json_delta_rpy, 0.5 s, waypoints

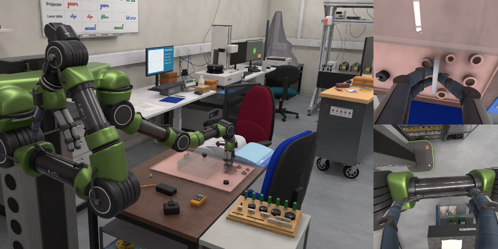R 252 -228 1261, 0 0 -100, 100 0 0, 126, tips 0 -75 146, 12 74 147, -12 74 147. L 326 907 788, 10 -9 -99, 3 100 -9, 3, tips 0 10 144, 12 -10 146, -12 -10 146. Base. Camera 978 -837 1586, -45 84 -29, 88 48 3

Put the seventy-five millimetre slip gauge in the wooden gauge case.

{"right": {"position": {"x": -0.1, "y": -0.4, "z": -0.1}, "rotation": {"roll": 0.0, "pitch": 0.1, "yaw": 0.0}}, "left": {"position": {"x": 3.1, "y": -5.4, "z": 28.3}, "rotation": {"roll": -0.1, "pitch": 0.0, "yaw": 0.0}, "grip": 0.00, "thumb": {"thumb_x": 0.0, "thumb_y": -23.5, "thumb_z": -13.3}, "index": {"index_x": 0.0, "index_y": 18.8, "index_z": -9.7}, "middle": {"middle_x": 0.0, "middle_y": 17.9, "middle_z": -8.7}}}
